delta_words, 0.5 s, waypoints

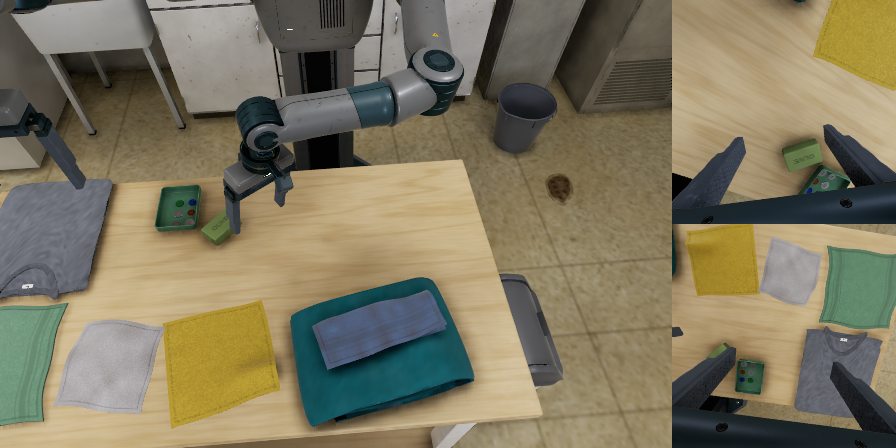R -501 552 479, 0 100 0, -100 0 -7, 128. L -184 770 573, -18 98 3, -72 -12 -68, 106. Camera 917, -2 82 58, 100 2 0

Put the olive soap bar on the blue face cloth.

R right 0 tipaway 0 L left 118 down 60 away 59 tipaway 9 ccw 7 tipright 1
